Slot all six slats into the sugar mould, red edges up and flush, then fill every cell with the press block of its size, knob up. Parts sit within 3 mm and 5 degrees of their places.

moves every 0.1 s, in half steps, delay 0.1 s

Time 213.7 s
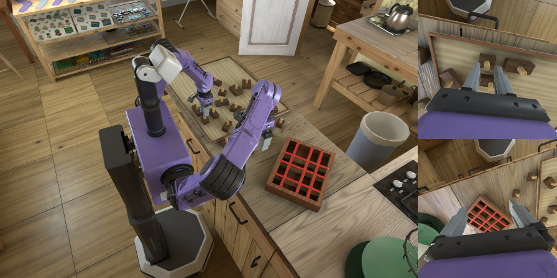C549 R543686410499600499462500593094e506634336 L491747512501600498452502588034e459629468

hold
hold
hold
hold
L500504500
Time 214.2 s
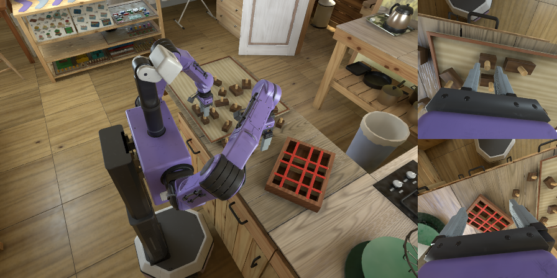C549 R543686410499600499462500593094e506634336 L491747512501600498452502588034e459629468

L501512502
L501520502
L501526502
L501528502
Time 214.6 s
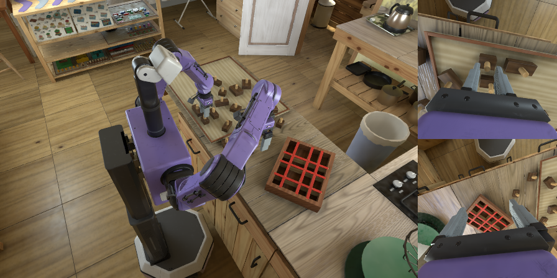C549 R543686410499600500462500593094e506634336 L491749512501600498452502588034e460630470

L501528502
L501524502
L500518500
L500510500
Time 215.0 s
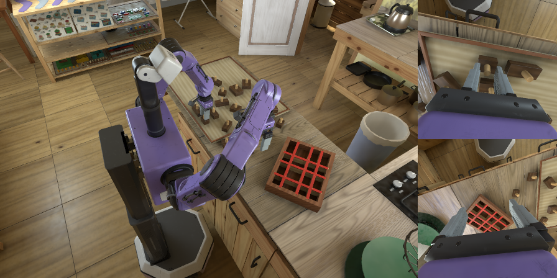C549 R543686410499600500462500593094e506634336 L491754513501600498452502588034e463631473

L500504500
hold
hold
L500500500500500500494
hold
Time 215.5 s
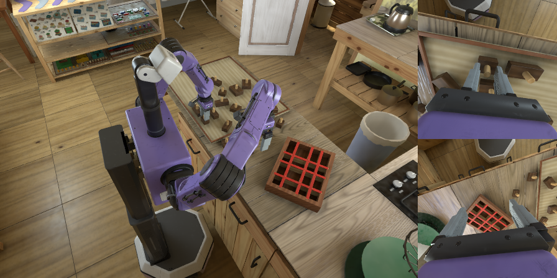C549 R543686410499600500462500593094e506634336 L492755513501600498452502588034e464631474

L500500500500500500494
hold
L500500500500500500494
hold
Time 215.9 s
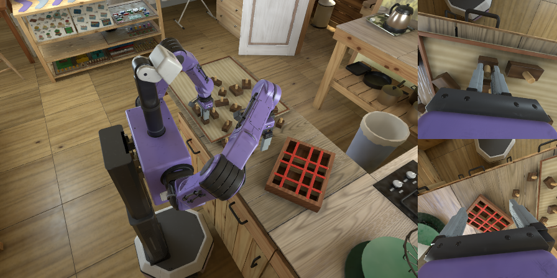C549 R543686410499600500462500593094e506634336 L492755513501600498452502588015e464631474

L500500500500500500495
hold
L500500500500500500495
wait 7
Le494498509
